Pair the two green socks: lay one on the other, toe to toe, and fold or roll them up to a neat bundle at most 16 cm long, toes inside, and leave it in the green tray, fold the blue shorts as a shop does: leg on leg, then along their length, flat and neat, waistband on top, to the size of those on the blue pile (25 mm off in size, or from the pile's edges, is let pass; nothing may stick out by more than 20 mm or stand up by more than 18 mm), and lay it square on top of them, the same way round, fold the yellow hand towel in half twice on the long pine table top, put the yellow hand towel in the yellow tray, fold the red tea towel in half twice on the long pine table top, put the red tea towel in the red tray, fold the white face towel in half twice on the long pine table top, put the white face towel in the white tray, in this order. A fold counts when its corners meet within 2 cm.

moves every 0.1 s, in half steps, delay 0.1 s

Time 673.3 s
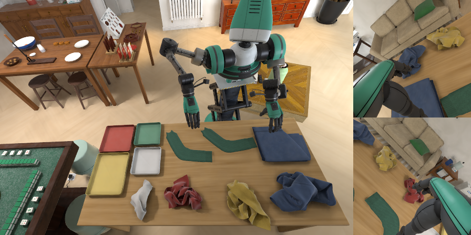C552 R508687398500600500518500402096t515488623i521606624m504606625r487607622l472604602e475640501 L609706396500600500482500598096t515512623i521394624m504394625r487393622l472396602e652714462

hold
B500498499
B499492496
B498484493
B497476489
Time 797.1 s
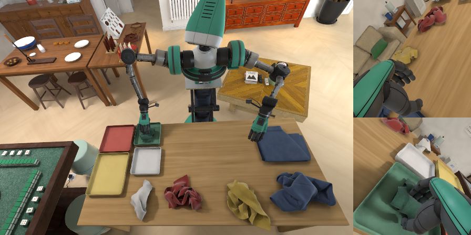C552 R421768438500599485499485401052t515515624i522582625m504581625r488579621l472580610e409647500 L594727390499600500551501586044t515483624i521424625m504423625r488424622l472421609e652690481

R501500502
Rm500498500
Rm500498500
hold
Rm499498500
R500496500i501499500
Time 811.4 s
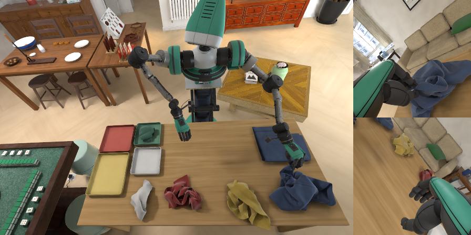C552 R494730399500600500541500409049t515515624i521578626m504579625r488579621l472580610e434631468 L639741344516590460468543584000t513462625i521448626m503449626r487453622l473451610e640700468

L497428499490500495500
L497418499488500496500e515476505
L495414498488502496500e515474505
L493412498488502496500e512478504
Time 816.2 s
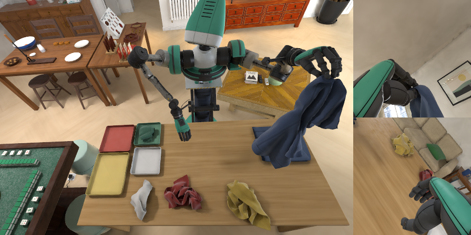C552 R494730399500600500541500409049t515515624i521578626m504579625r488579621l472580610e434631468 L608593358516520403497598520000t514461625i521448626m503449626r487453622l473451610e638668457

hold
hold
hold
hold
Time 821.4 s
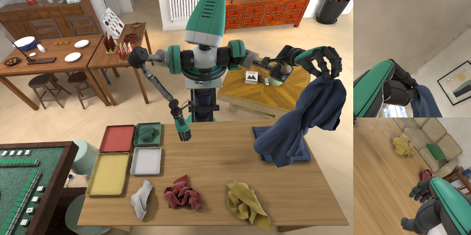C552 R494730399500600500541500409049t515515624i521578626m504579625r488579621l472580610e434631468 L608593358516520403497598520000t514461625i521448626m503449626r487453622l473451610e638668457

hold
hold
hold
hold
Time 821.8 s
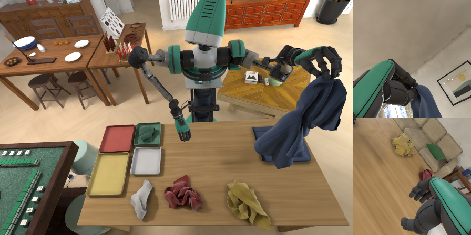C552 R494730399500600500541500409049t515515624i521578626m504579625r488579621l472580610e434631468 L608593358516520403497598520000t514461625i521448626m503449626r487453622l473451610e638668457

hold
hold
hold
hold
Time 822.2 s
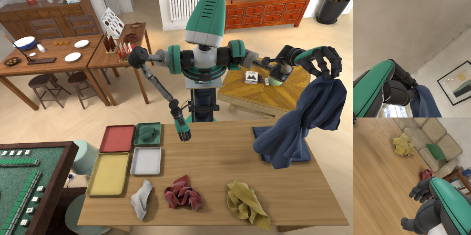C552 R494730399500600500541500409049t515515624i521578626m504579625r488579621l472580610e434631468 L608593358516520403497598520000t514461625i521448626m503449626r487453622l473451610e638668457

hold
hold
hold
hold
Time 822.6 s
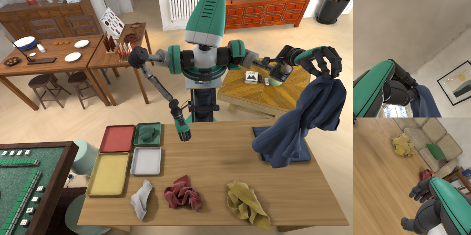C552 R494730399500600500541500409049t515515624i521578626m504579625r488579621l472580610e434631468 L608593358516520403497598520000t514461625i521448626m503449626r487453622l473451610e638668457

hold
hold
hold
hold
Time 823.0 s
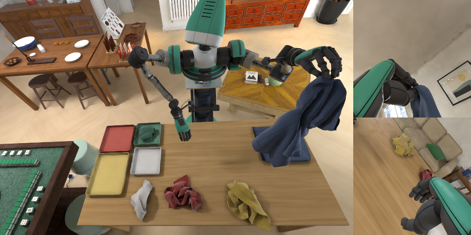C552 R494730399500600500541500409049t515515624i521578626m504579625r488579621l472580610e434631468 L608593358516520403497598520000t514461625i521448626m503449626r487453622l473451610e638668457

hold
hold
hold
hold
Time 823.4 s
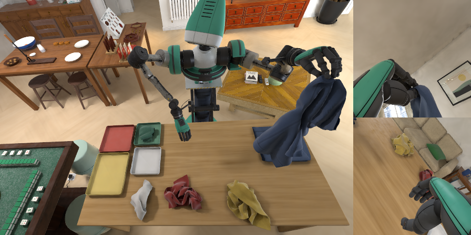C552 R494730399500600500541500409049t515515624i521578626m504579625r488579621l472580610e434631468 L608593358516520403497598520000t514461625i521448626m503449626r487453622l473451610e638668457

hold
hold
hold
hold
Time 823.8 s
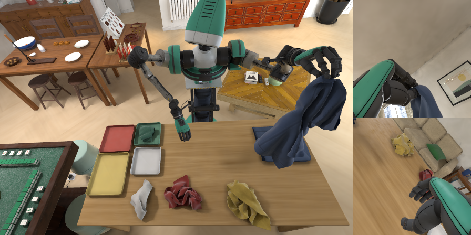C552 R494730399500600500541500409049t515515624i521578626m504579625r488579621l472580610e434631468 L608593358516520403497598520000t514461625i521448626m503449626r487453622l473451610e638668457

R493496498498500501500
R476490492497502503500
R447480484495506508500e479500525
R417470478492508512500e466502540
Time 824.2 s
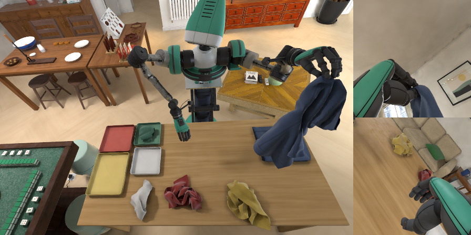C552 R492729398499600499540499408049t515515624i521578626m504579625r488579621l472580610e434630469 L608593358516520403497598520000t514461625i521448626m503449626r487453622l473451610e638668457

R389462477490510514500e456504555
R370456482493512515500e448508566 L499494503500500500500
R357458496496514517500e442520573
R357466511499510513500e440532580
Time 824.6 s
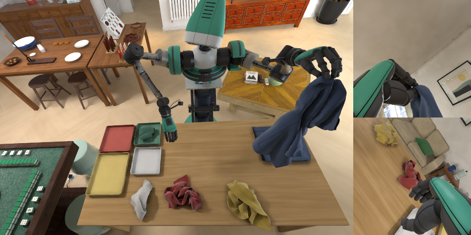C552 R469722393490599493534497406049t515515624i521578626m504579625r488579621l472580610e424632480 L608593358516520403497598520000t514461625i521448626m503449626r487453622l473451610e638668456

R367480526503506509500e443546581
R387496536508498504500e447564575
R417512542510490498500e452578567
R450526542512480493500e460588553
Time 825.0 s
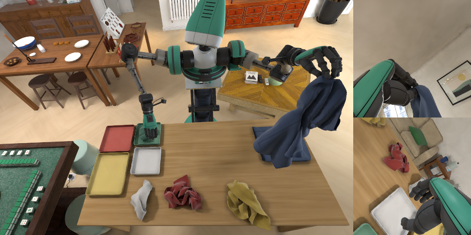C552 R442717398483598495530500405049t515515624i521578626m504579625r488579621l472580610e412642497 L608593358516520403497598520000t514461625i521448626m503449626r487453622l473451610e638668456

R487534539510468488500e471596536
R520536531506460483500e481598522
R546534521501454480500e489598504
R562524513497452482500e498592494
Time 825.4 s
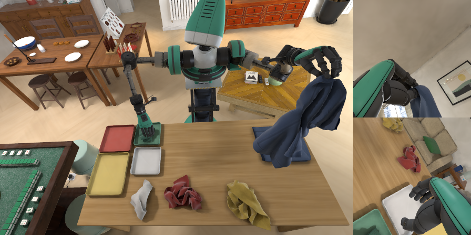C552 R438724406493600499549502413049t515515624i521578626m504579625r488579621l472580610e405662506 L608593358516521403497598520000t514461625i521448626m503449626r487453622l473451610e638668456

R573518507493452481500e504582483
R575510502491454482500e508568476
R568496498488460485500e510550475
R554502501491470488500e509540479
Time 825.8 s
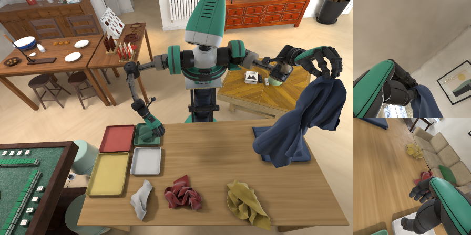C552 R453727407508600494576490436049t515515624i521578626m504579625r488579621l472580610e406679503 L608592358516520403497598520000t514461625i521448626m503449626r487453622l473451610e638667456

R534496500493480492500e507522485
R517498500
hold
R500498500500500500500
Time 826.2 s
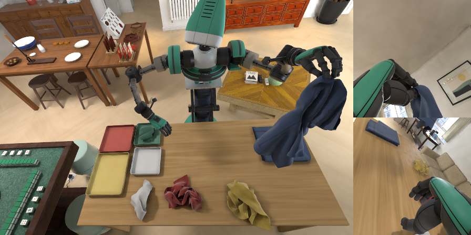C552 R462727407515598491585483449049t515515624i521578626m504579625r488579621l472580610e407685500 L608593358516520403497598520000t514461625i521448626m503449626r487453622l473451610e638668456

hold
hold
hold
hold
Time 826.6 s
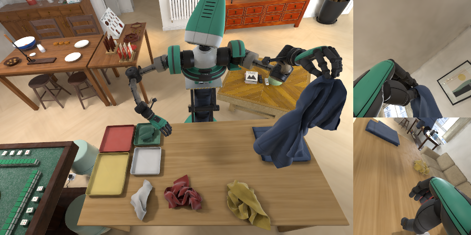C552 R462727407515599491585483450049t515515624i521578626m504579625r488579621l472580610e407685500 L608593358516520403497598520000t514461625i521448626m503449626r487453622l473451610e638668456

hold
L497498503
L495498504500502500500
L493498505500506500500
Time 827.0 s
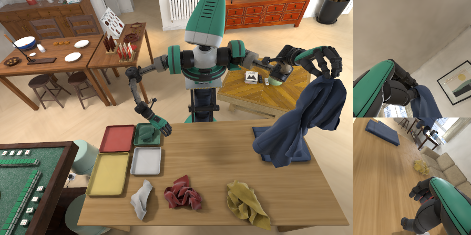C552 R462727407515599491585483449049t515515624i521578626m504579625r488579621l472580610e407685500 L608593358516520403497598520000t514461625i521448626m503449626r487453622l473451610e638668456

L490496508500508500500
L485498512500510500500
L482496515500512500500
L477498517500514500500
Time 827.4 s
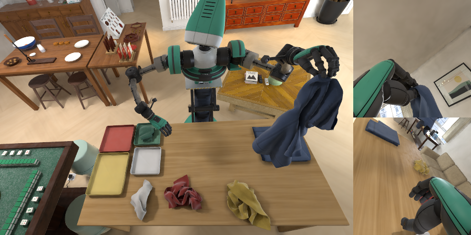C552 R462727407515599491585483449049t515515624i521578626m504579625r488579621l472580610e407685500 L605593360511521403498598521000t514461625i521448626m503449626r487453622l473451610e639668457

L473498519500518500500
L468498523502520499500
L467498525502522499500
L466498528502522499500
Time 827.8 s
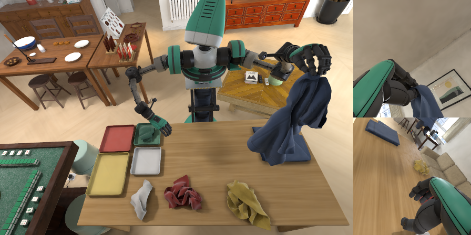C552 R462727407515599491585483449049t515515624i521578626m504579625r488579621l472580610e407685500 L599593364499521402501598521000t514461625i521448626m503449626r487453622l473451610e640668459

L465498526500524500500
L465496526501524502500
L466498528503524501500
L466498530502524499500e514490516
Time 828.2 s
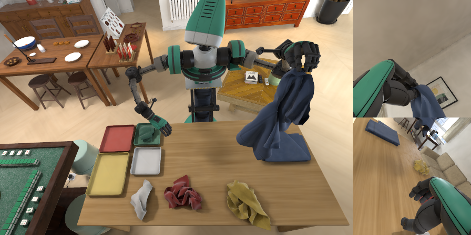C552 R462727407515599491585483449049t515515624i521578626m504579625r488579621l472580610e407685500 L591593369482522404504597522000t514461625i521448626m503449626r487453622l473451610e643668461

L466498530502524499500
L466498530502522499500
L466496530500522500500
L468500529500524500500
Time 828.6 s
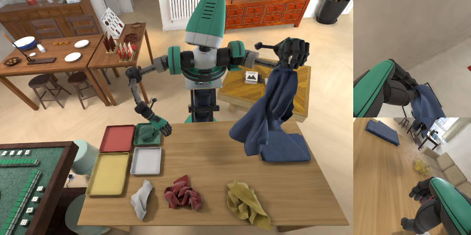C552 R462727407515599491585483449049t515515624i521578626m504579625r488579621l472580610e407685500 L583592375467524409508597522000t514461625i521448626m503449626r487453622l473451610e645666464

L467500532502524499500
L468498533502524499500
L468498533502524499500
L470496533500522500500
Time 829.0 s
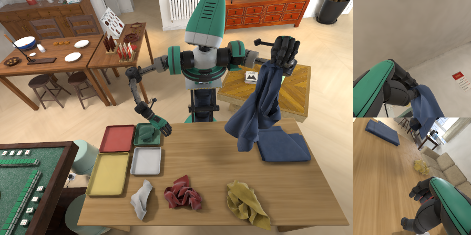C552 R462727407515599491585483449049t515515624i521578626m504579625r488579621l472580610e407685500 L576593382452525416512597522000t514461625i521448626m503449626r487453622l473451610e646666466

L468498533500522500500
L468500533502524499500
L468500533501524497500
L468502533501524497500e501496504
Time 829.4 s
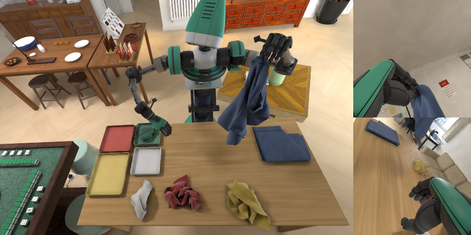C552 R462727407515599491585483449049t515515624i521578626m504579625r488579621l472580610e407685500 L568593389438526426516597520000t514462625i521448626m503449626r487453622l473451610e647665467

L468504535502524499500
L469504537502524499500
L468508535501522497500
L466506536501522497500
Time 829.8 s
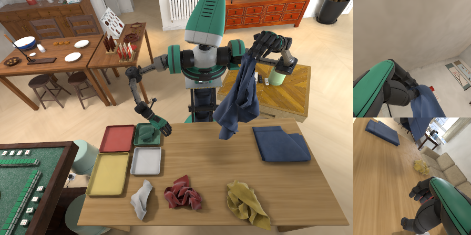C552 R462727407515599491585483449049t515515624i521578626m504579625r488579621l472580610e407685500 L561594397427527437521596518000t514462625i521448626m503449626r487453622l473451610e647665467

L467506538501524497500
L470508539501524497500
L470508539501524497500
L470510539503522497500
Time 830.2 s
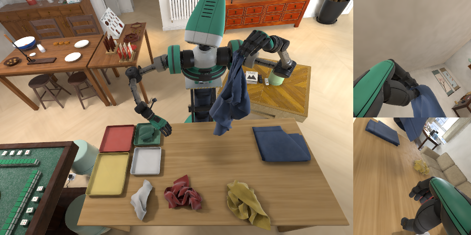C552 R462727407515599491585483449049t515515624i521578626m504579625r488579621l472580610e407685500 L554596405418529451526596515000t514462625i521448626m503449625r487453622l473451610e645668464

L470510539503522497500
L473508536501522497500
L474506533501520497500
L479506529501516497500e492504490
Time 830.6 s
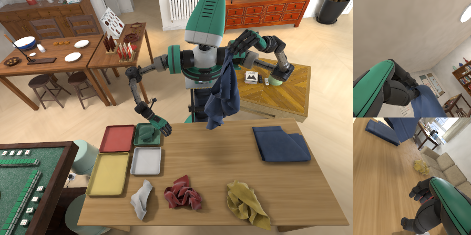C552 R462727407515599491585483449049t515515624i521578626m504579625r488579621l472580610e407685500 L547598414412532465530595512000t514462625i521448626m503449625r487453622l473451610e642671461

L482506526502514499500
L486504520500510500500
L489500517500508500500
L492502512500506500500
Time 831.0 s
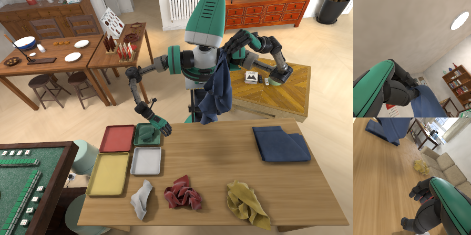C552 R462727407515599491585483449049t515515624i521578626m504579625r488579621l472580610e407685500 L543600420409533474532594509000t514462625i521448626m503449625r487453622l473451610e640672459

L494502507500504500500
hold
hold
hold
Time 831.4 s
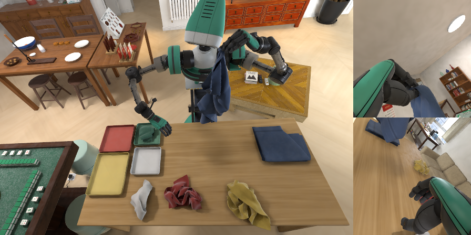C552 R462727407515599491585483449049t515515624i521578626m504579625r488579621l472580610e407685500 L542600421409533477532594508000t514462625i521448626m503449625r487453622l473451610e639673458

hold
hold
hold
L503498501
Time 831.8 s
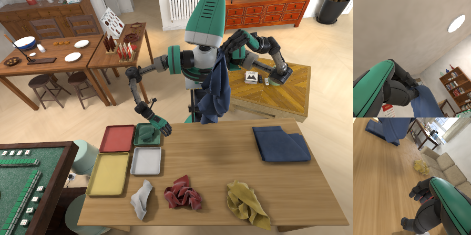C552 R462727407515599491585483449049t515515624i521578626m504579625r488579621l472580610e407685500 L542600421409533477532594508000t514462625i521448626m503449625r487453622l473451610e639673458

hold
hold
hold
L500498500
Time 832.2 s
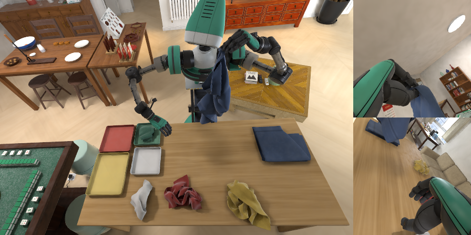C552 R462727407515599491585483449049t515515624i521578626m504579625r488579621l472580610e407685500 L542600421409533477532594508000t514462625i521448626m503449625r487453622l473451610e639673458

hold
hold
hold
hold
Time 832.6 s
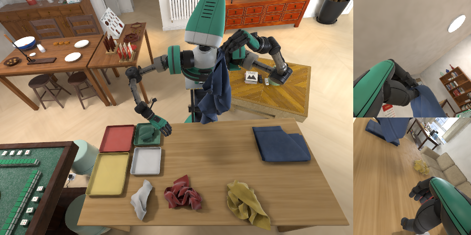C552 R462727407515599491585483449049t515515624i521578626m504579625r488579621l472580610e407685500 L542600421409533477532594508000t514462625i521448626m503449625r487453622l473451610e639673458

hold
hold
hold
hold
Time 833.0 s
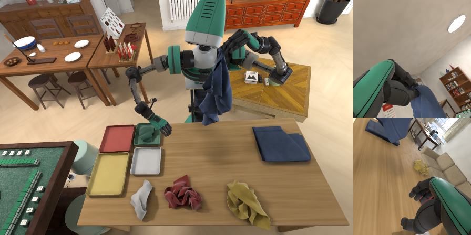C552 R462727407515599491585483449049t515515624i521578626m504579625r488579621l472580610e407685500 L542600421409533477532594508000t514462625i521448626m503449625r487453622l473451610e639673458

hold
hold
hold
hold
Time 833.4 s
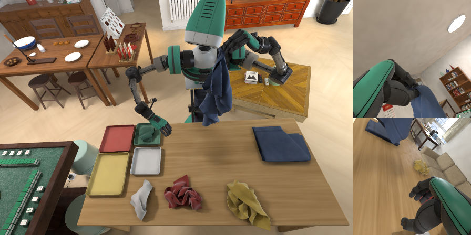C552 R462727407515599491585483449049t515515624i521578626m504579625r488579621l472580610e407685500 L542600421409533477532594508000t514462625i521448626m503449625r487453622l473451610e639673458

hold
hold
hold
hold
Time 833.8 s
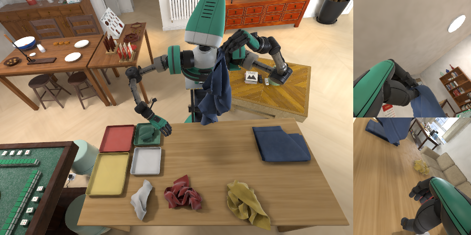C552 R462727407515599491585483449049t515515624i521578626m504579625r488579621l472580610e407685500 L542600421409533477532594508000t514462625i521448626m503449625r487453622l473451610e639673458

hold
hold
hold
hold
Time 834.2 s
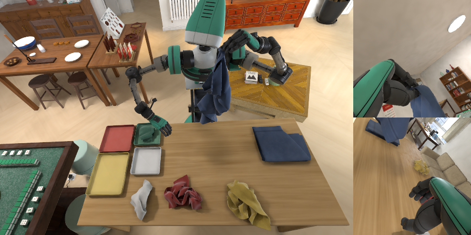C552 R462727407515599491585483449049t515515624i521578626m504579625r488579621l472580610e407685500 L542600421409533477532594508000t514462625i521448626m503449625r487453622l473451610e639673458

hold
hold
hold
hold
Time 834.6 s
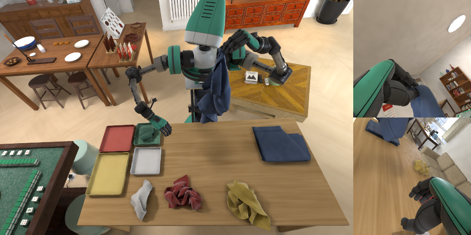C552 R462727407515599491585483449049t515515624i521578626m504579625r488579621l472580610e407685500 L542600421409533477532594508000t514462625i521448626m503449625r487453622l473451610e639673458

hold
hold
hold
hold
